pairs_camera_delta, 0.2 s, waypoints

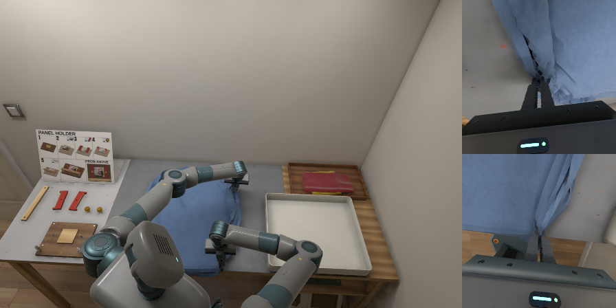R -40 490 1357, 2 71 70, 100 3 -6, 6. L 21 191 1703, -6 45 89, -100 -9 -3, 8. Base. Camera 1349, 2 -71 -70

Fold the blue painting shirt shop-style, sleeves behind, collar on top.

R: position x=+0 y=+0 z=+0 rotation rx=+0.0 ry=+0.0 rz=-0.1 grip=-2 | L: position x=-4 y=+2 z=+3 rotation rx=-0.1 ry=-0.2 rz=+0.2 grip=+1 | base forward=+0 left=+0 turn_left=+0.0
